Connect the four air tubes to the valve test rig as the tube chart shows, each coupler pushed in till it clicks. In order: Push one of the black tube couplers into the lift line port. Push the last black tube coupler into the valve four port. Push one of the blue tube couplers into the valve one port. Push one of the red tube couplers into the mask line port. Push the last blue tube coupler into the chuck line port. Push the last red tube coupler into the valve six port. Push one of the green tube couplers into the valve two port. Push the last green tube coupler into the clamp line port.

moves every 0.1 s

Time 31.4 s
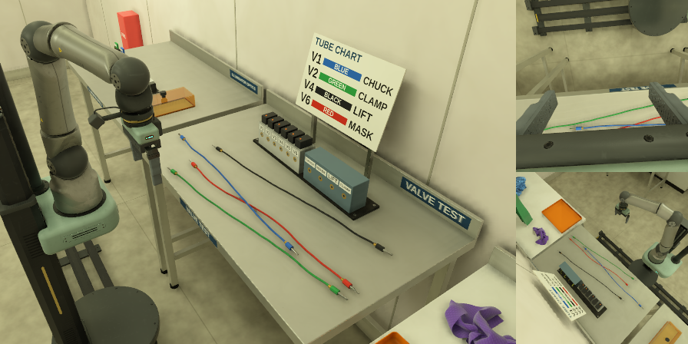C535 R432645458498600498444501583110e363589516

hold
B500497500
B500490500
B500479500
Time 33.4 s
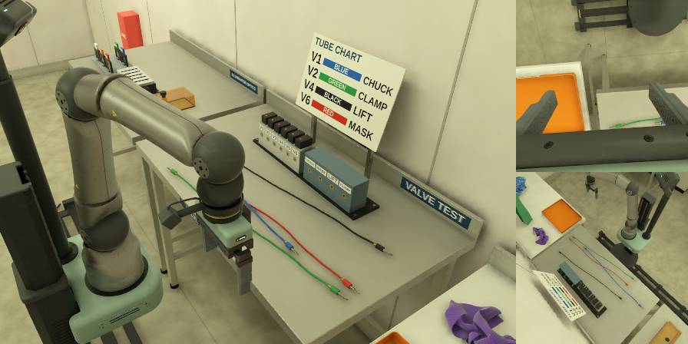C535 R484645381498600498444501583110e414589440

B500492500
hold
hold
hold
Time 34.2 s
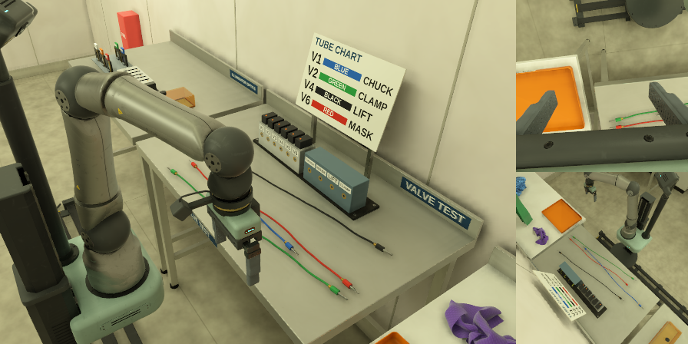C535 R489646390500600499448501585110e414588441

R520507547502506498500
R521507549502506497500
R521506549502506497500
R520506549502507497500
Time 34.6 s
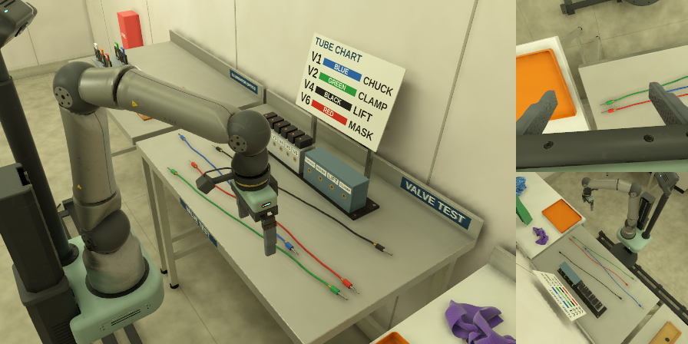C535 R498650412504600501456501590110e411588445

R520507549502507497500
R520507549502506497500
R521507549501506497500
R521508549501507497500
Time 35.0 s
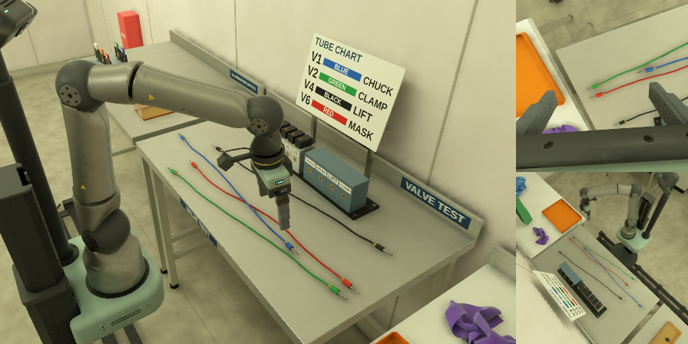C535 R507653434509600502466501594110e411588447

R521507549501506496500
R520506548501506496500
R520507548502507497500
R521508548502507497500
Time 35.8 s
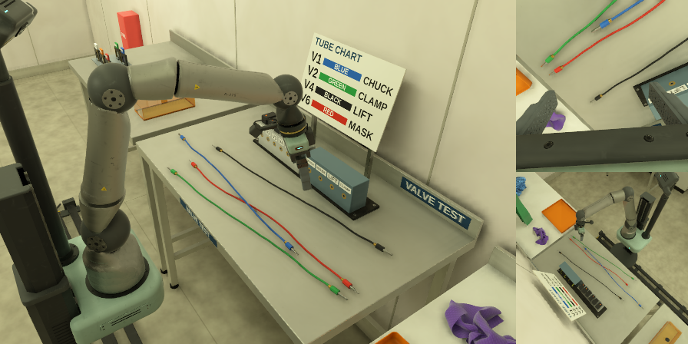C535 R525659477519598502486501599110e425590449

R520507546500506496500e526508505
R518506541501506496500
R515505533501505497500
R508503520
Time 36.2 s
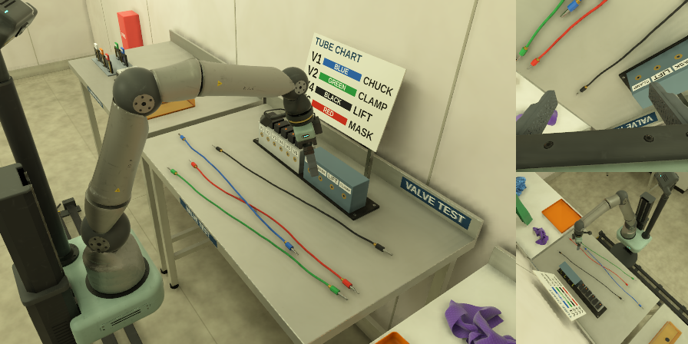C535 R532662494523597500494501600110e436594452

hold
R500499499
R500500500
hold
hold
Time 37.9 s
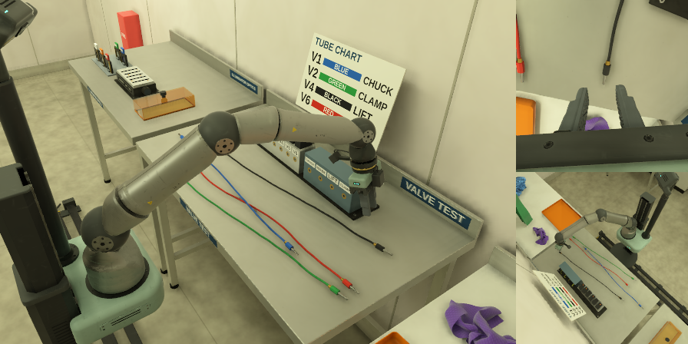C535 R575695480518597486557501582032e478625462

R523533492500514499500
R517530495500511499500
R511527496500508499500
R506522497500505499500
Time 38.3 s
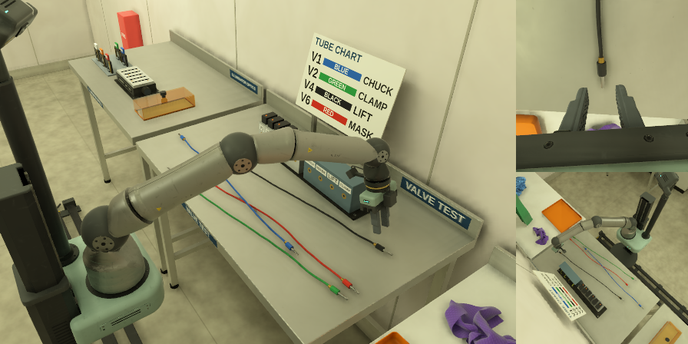C535 R583709477516597483571501571032e486638464

R502512499500502500500
R500504500500501500500
hold
hold
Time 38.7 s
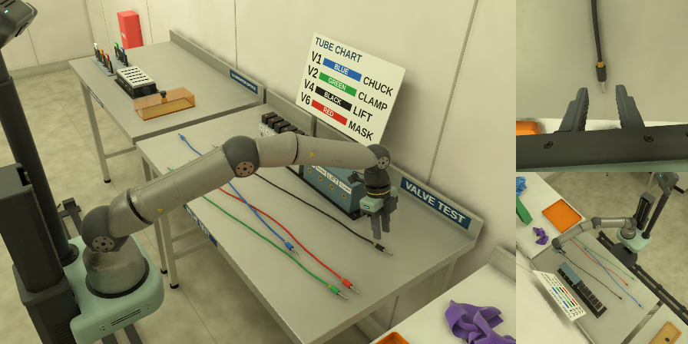C535 R583712477516597483573501569032e487640465

R500511500e503503497
R500521500500501500500
R500523500
R500520501
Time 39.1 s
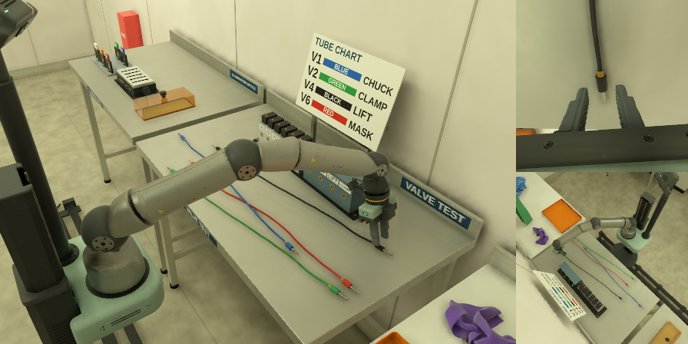C535 R583719477515597482573501568032e488642464

R500517500
R500514500
R499508500
hold
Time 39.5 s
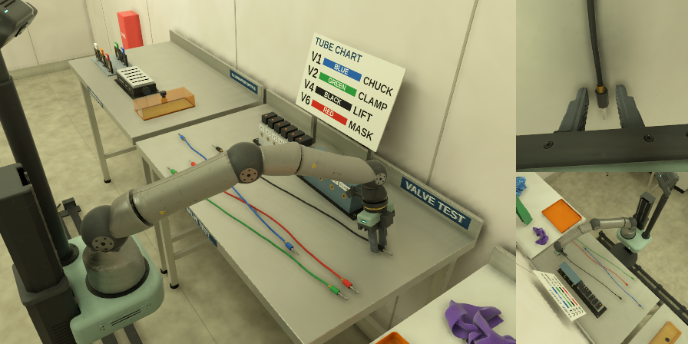C535 R583725477515597482573501568032e489644465

hold
hold
R500500500500500500468
hold
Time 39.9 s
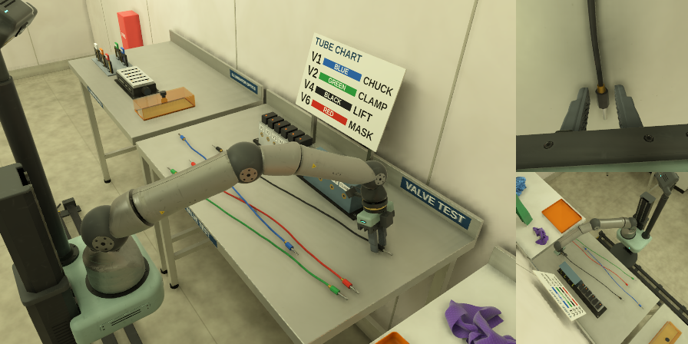C535 R583725477516597483573501568014e489644465

hold
hold
R500498501
R497488503500498500500
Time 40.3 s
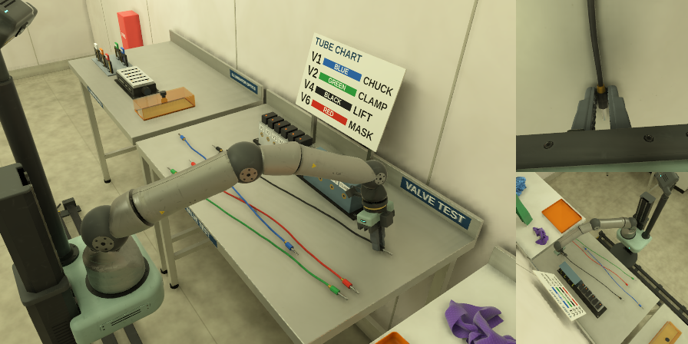C535 R583724477516597483573501569013e489644465

R492478506500496500500
R487476508500490500500
R483480511500484500500
R480483513500482501500
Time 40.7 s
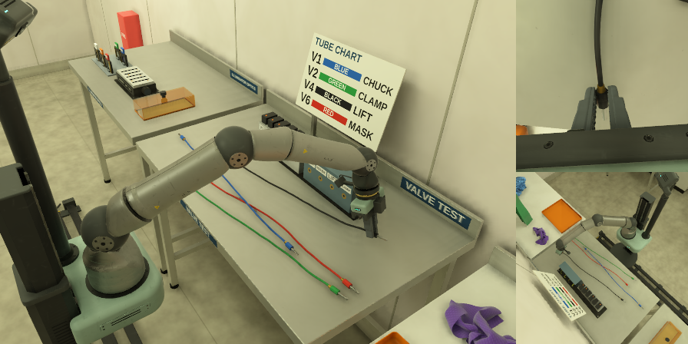C535 R576714481519597486559500581013e483633464

R479486515500482501500
R478489516500482500500
R477490516500482500500
R477490517500483501500e485481492
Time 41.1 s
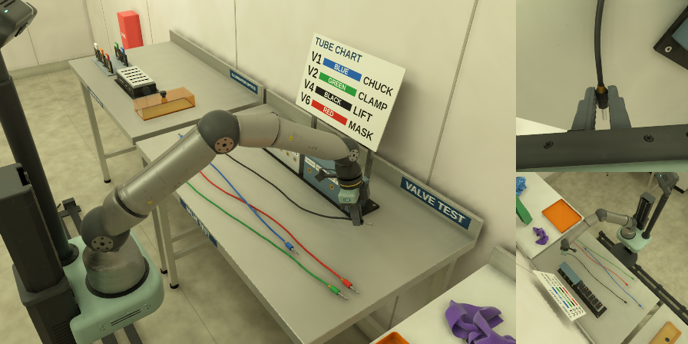C535 R566709488522597491535501594013e475622462

R477492517500482501500
R477493517500482500500
R477495518500482500500
R478496518500482501500
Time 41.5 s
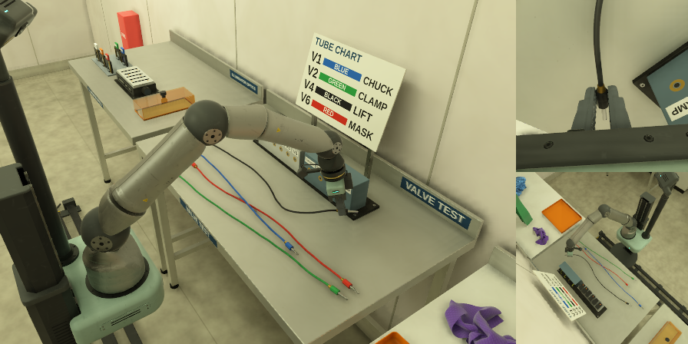C535 R556707496524597497507501600013e469615459

R478496518500482501500
R478497519500482500500
R478498520501482500500
R479500521501483500500
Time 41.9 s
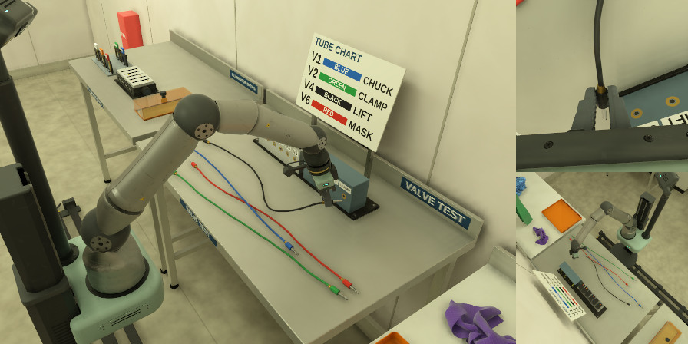C535 R546705505523597504479501598013e464610457

R481501521500483500500
R483504523500482501500
R486506525500482501500e505504498
R493508526500483500500e510509500
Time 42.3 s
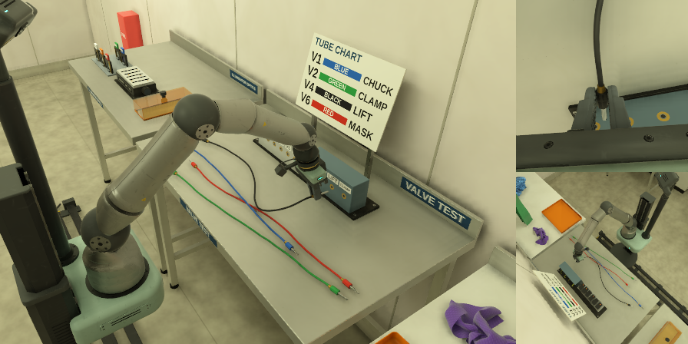C535 R540707515521597510454501589013e464610457

R501510525500485500500
R509510521500492500500
R513509515
R509505508501500500500
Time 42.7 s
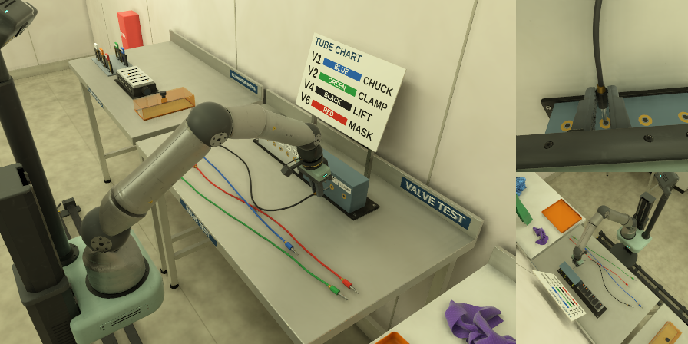C535 R543712523520597512444501583013e470616460

R502502502
hold
hold
hold
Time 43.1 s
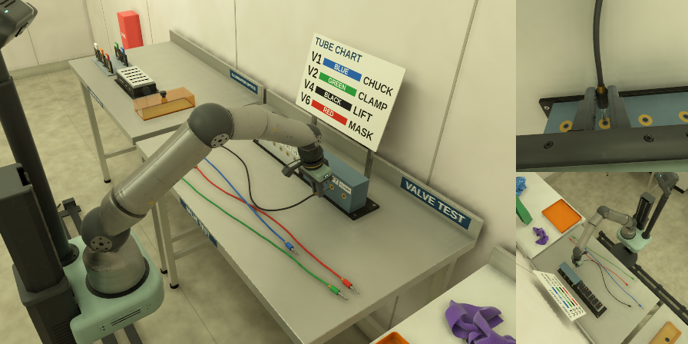C535 R543712523520597513444500583013e471617460

R501499500
R503499502
R504500503
R504501503
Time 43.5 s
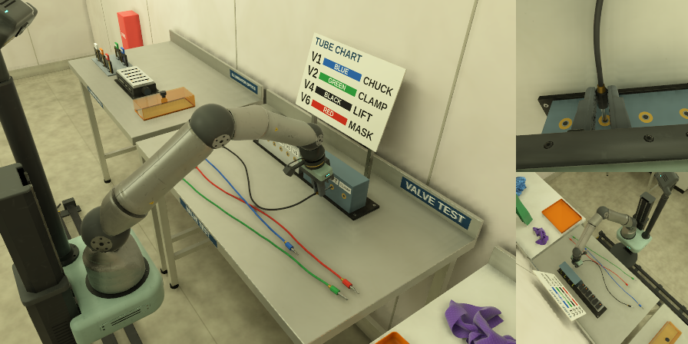C535 R545712524520597513444500583013e471618461

R504500503
R504500503
R505501503
R505500503
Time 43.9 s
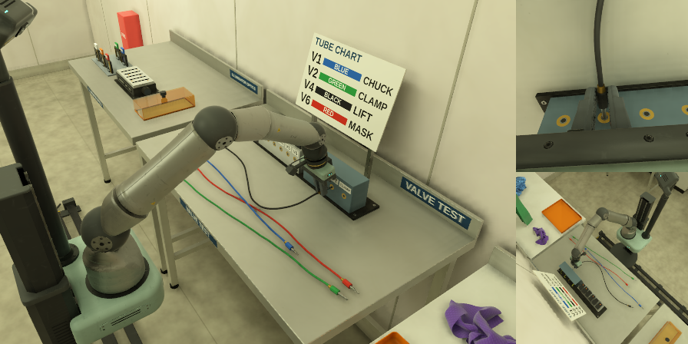C535 R547712526519597513444500583013e473619462

R505499503
R505499503
R505500504500500499500
R505499504
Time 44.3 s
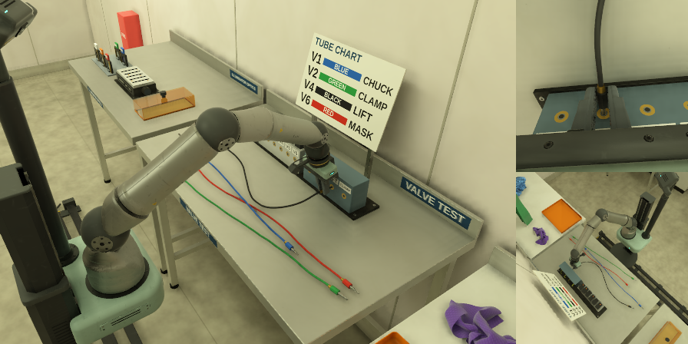C535 R548712527520597512444501583013e474621463

R505499504
R506499504
R506499504
R507499505
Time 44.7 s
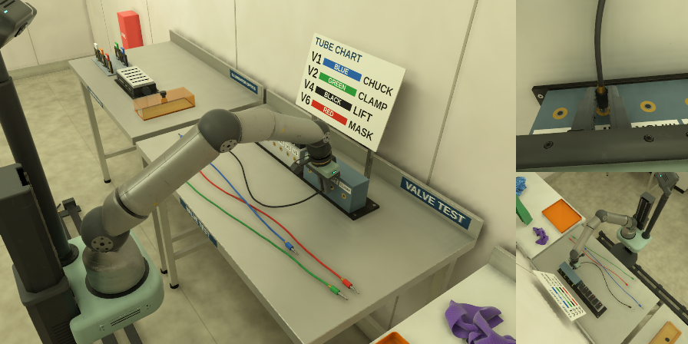C535 R550712528519597512444501583013e475622464

R508500505
R508499505
R507499505
R508499505
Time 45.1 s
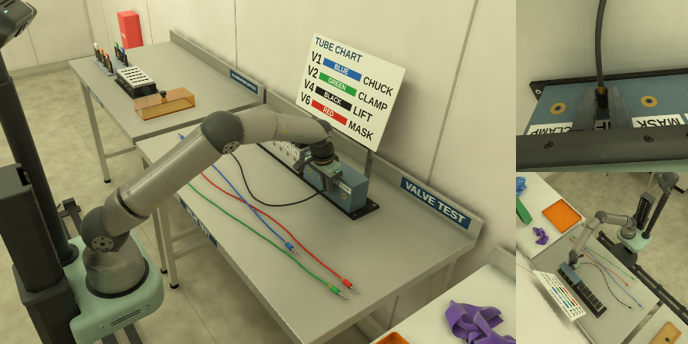C535 R552712529519598512444501583013e476624465

R508499506
R510500507
R501501501500500500500
R501500501501500498500
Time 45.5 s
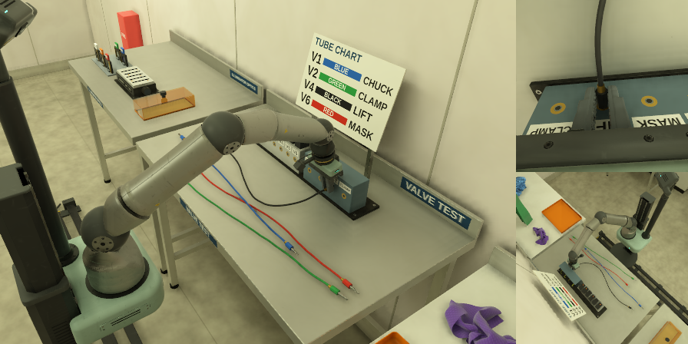C535 R552712529518598511444501583013e477625466

hold
hold
hold
hold
R500500500500500500500
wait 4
R500500500500500500519
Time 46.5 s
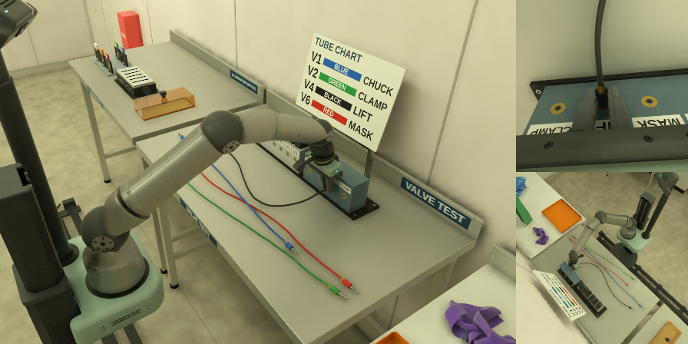C535 R552712529519598511444501583013e476624466

hold
hold
hold
R498493500501500499500
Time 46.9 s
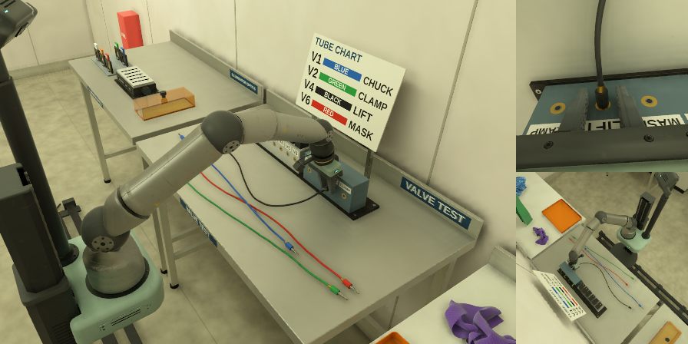C535 R552712529519598511444501583032e476624466

R493480499501499499500
R483471501501494499500
R471472507500488500500
R462477515500484500500
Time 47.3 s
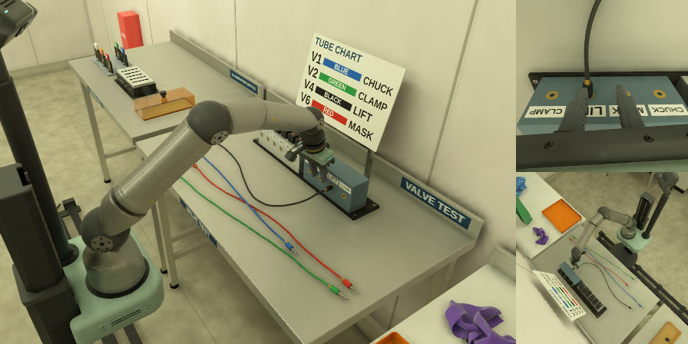C535 R542700531518597515434501575032e470616462

R457484524500481500500
R457491529500481500500
R458495533500481501500
R459497534500481501500e497499507
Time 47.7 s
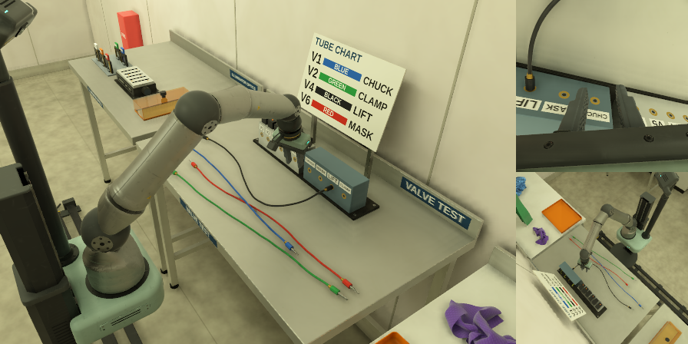C535 R523696544513597520415501553032e464611463

R460498535500482500500e499501508
R461499535500482500500
R461500537500481500500
R462501537500481500500
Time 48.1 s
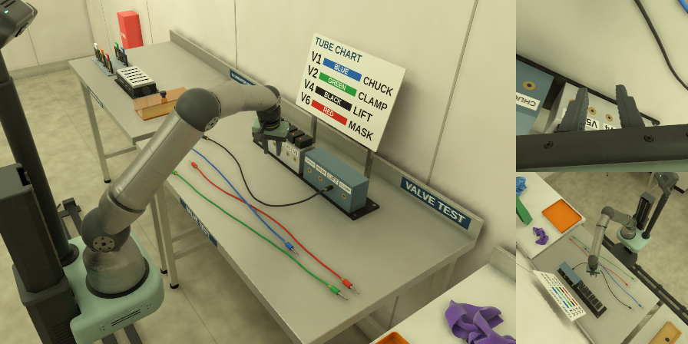C535 R505696560507597522404501526032e463611468

R462501537500482501500
R463501538500482501500
R463502539500481500500
R463503538500482500500
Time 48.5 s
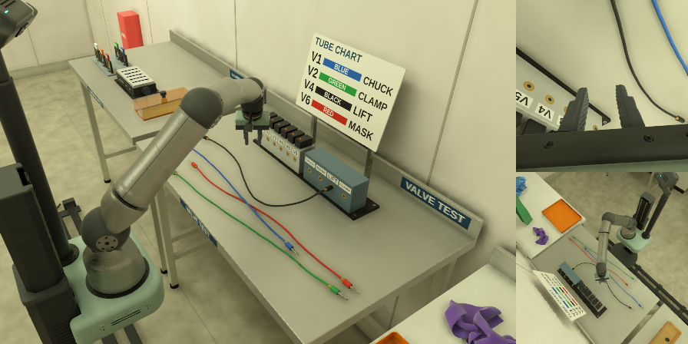C535 R489697577500597523400501498032e464615478

R463504538501482500500e504516526
R463504538500481500500e503518528
R464504539500481500500e500520532
R465505540500482500500
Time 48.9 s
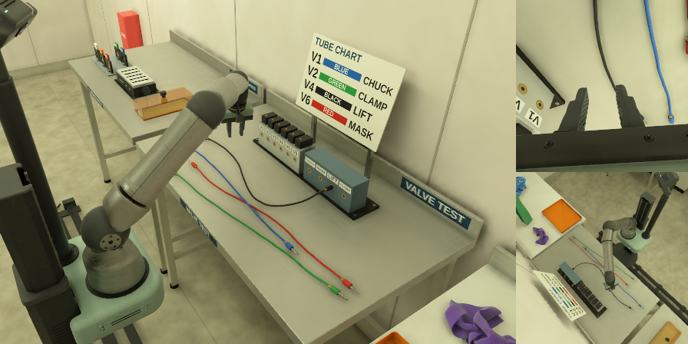C535 R473698594494597522405501469032e464623491

R466507540501482500500
R465508540501482500500
R465508540500482500500
R466509539500482500500
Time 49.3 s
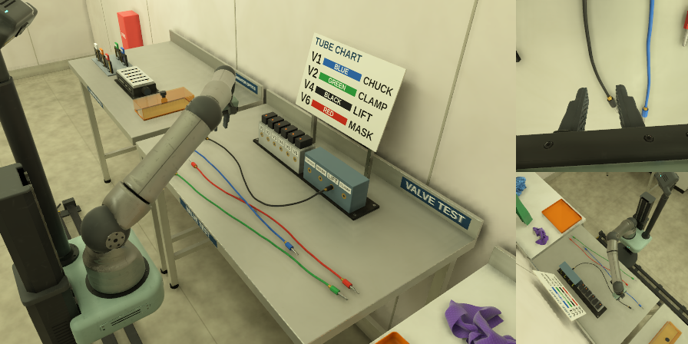C535 R457702612487597519417500444032e460635508

R467511538500482500500
R470512535501483500500
R473513532501485500500
R479515525500488500500
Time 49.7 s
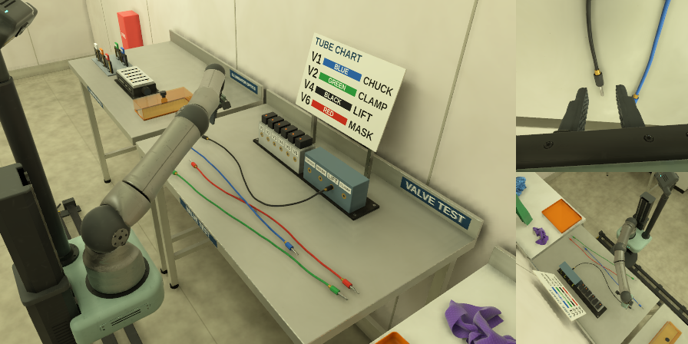C535 R444707627483597516434500425032e448650526

R485519518500492500500
R492515510501496500500
R497506504
R500501501
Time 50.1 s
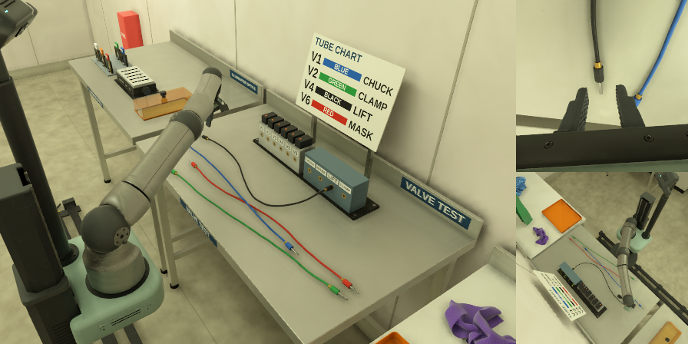C535 R441712631482597515438501422032e442658532

R501500500500500499500
hold
R500500500500500500500
R500506501
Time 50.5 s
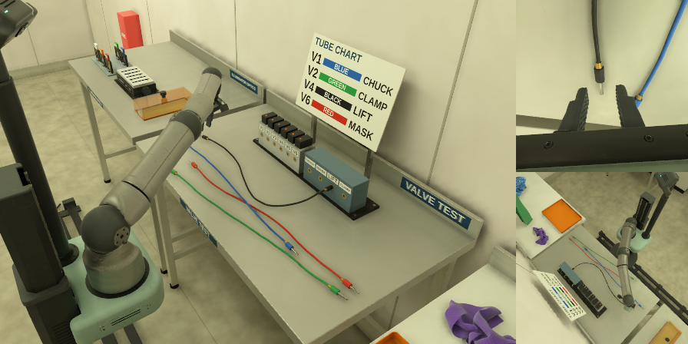C535 R441713631482597515438501422032e442658532

R500515502500501500500
R501521502500502500500
R502521501
R501518501
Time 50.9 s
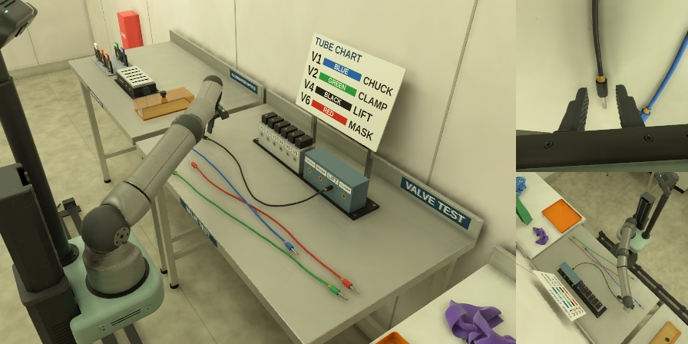C535 R442721632482597515437501423032e443661532

R500516501
R500511501
hold
hold
hold
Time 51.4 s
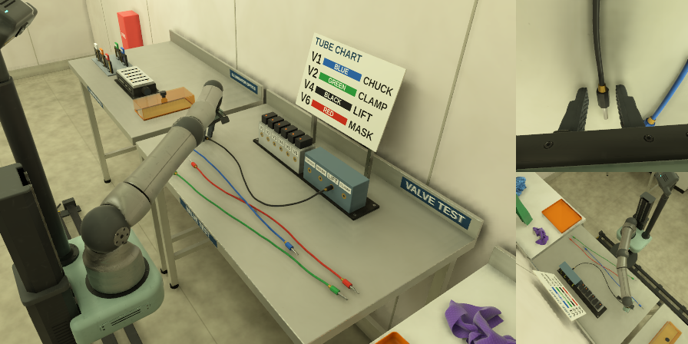C535 R442725632482597516437501423032e443663533

R500500500500500500468
hold
hold
hold
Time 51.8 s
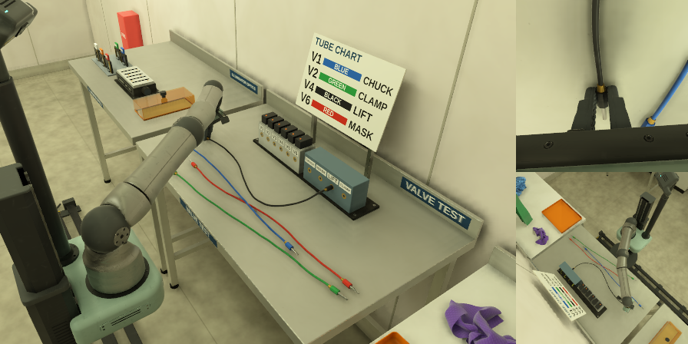C535 R442725632482597516437501423014e443663533

R501494498500502500500
R504483494500503500500e510487492
R508476490500507500500e515480486
R511478486500514500500
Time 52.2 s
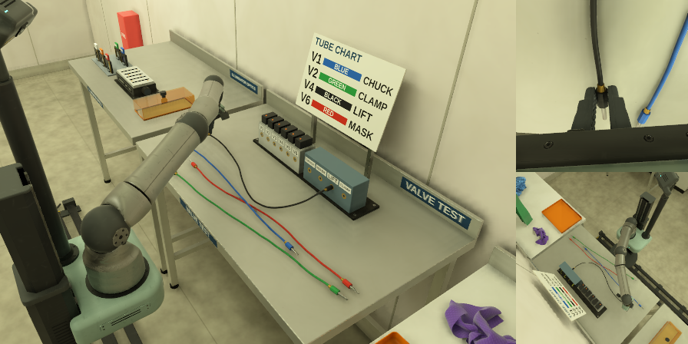C535 R444718629484597517430501429014e447657529

R513482483500517500500
R515484480500518501500
R515487480500518501500
R516489479499518500500
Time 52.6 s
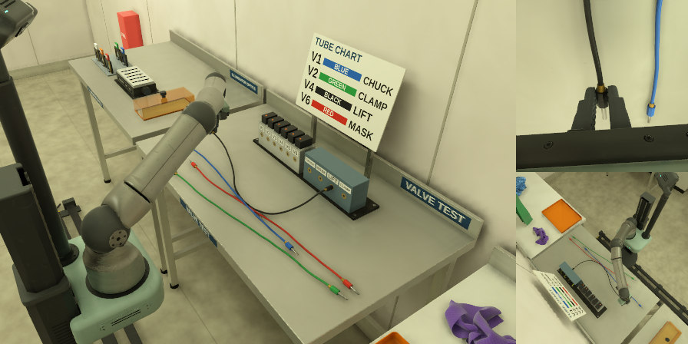C535 R451711620489597521413501451014e455644519

R517490479499518500500
R517491479500518500500
R517493478500518500500
R517494479500518500500
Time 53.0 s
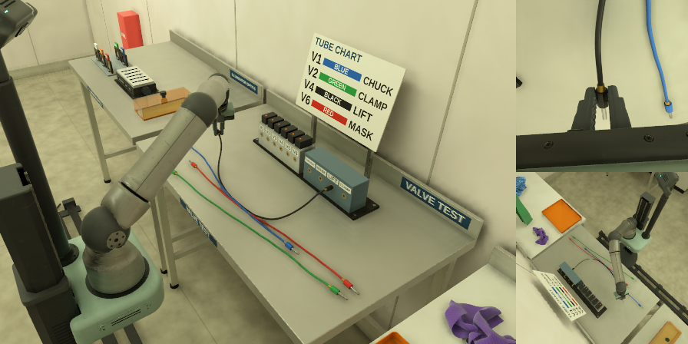C535 R458708610496597523403501477014e457633509

R519495479499518500500
R519495479499518500500
R519496479500518500500e501484482
R519497479500518500500
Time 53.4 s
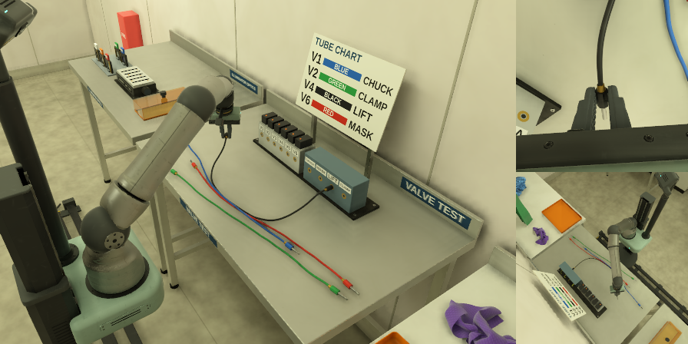C535 R467706601502597524400501506014e457624501

R519497479500518500500
R519498480500518500500
R520499480499518500500
R522499481499518500500
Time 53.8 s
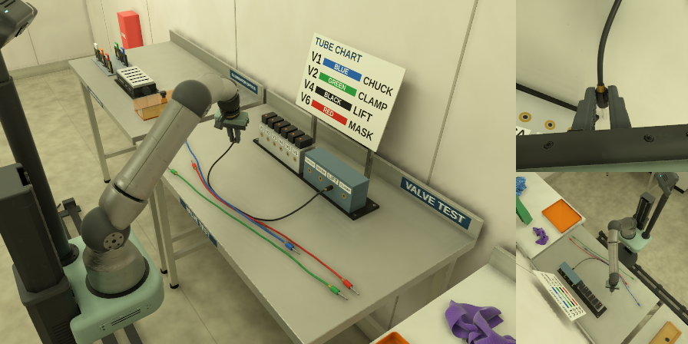C535 R475705592508597522406501533014e455618495

R522500481500518500500
R522501481500518500500
R522502483500518500500
R523503484500518500500
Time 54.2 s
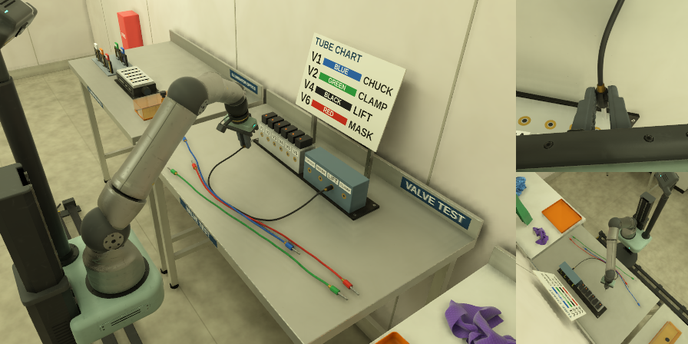C535 R485706584514597519419500558014e454615492

R524505485499518500500
R525506488499518499500
R525507492500517499500
R526508496500516500500
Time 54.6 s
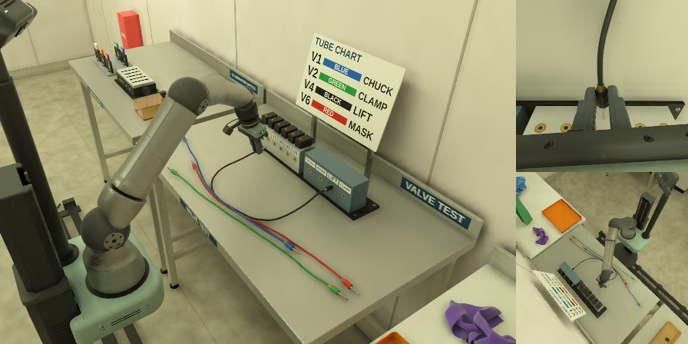C535 R497708580519597514438501578014e454616493

R524510501500512500500e510514508
R521510506
R515506506
R507503503500500500500
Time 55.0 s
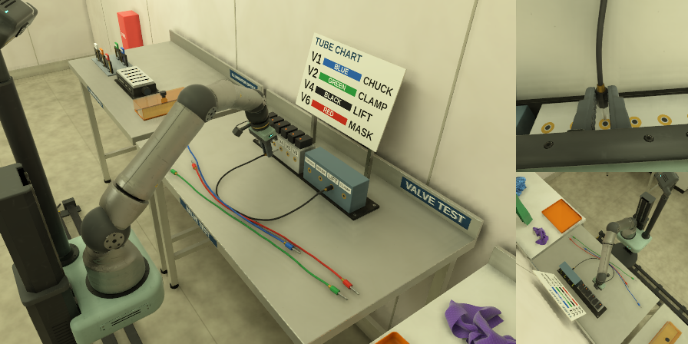C535 R504712581520597512444501583014e458622496

R501500501
hold
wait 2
R501500501
R503499502
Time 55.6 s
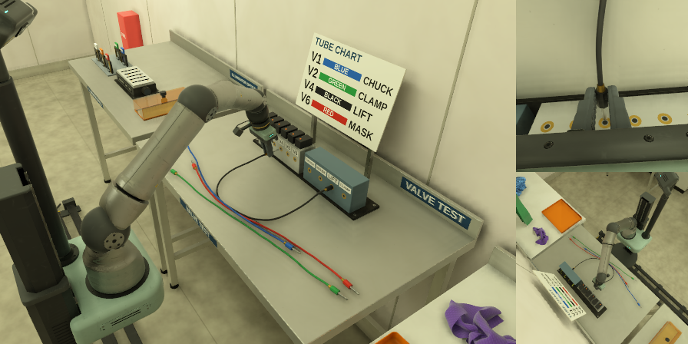C535 R505712582520597512444501583014e458622497

R505500503
R505500504
R505500504
R505500503
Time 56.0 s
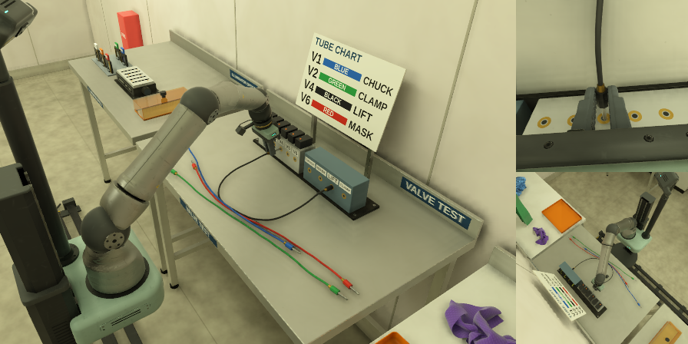C535 R507712583520597512444501583014e459624498

R505500503
R504499504
R504499503
R504499504
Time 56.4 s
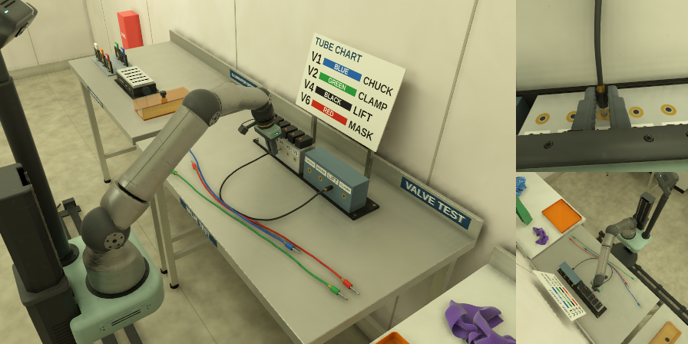C535 R509712584519597512444501583014e460626499

R505499504
R506499505501500499500
R505499504
R505499504
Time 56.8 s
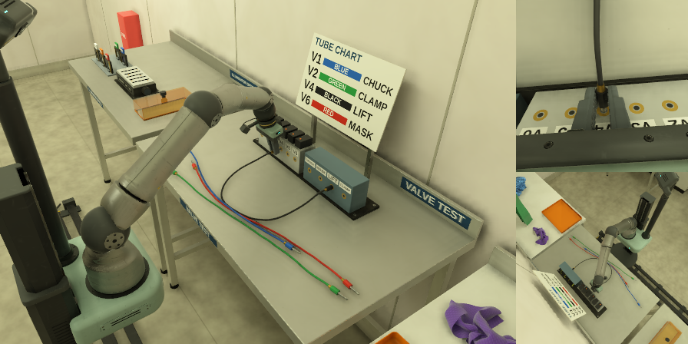C535 R510712586520597511445501583014e461628500

R507499505
R508499506
R508499506
R507499506
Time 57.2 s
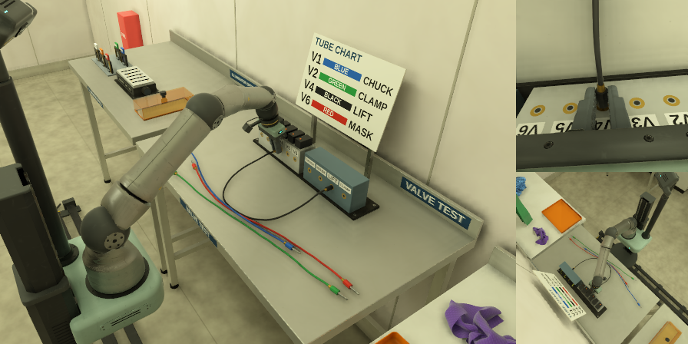C535 R512712587519597511444501583014e462630502

R507499506
R507499506
R509499507
R511499508
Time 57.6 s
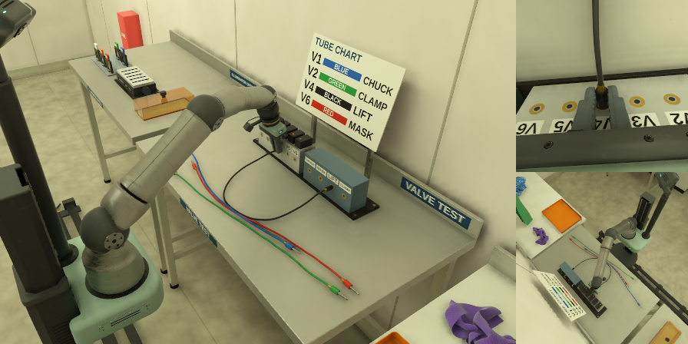C535 R513712587518598510444502583014e462631503

R501500501501500499500
hold
hold
hold
hold
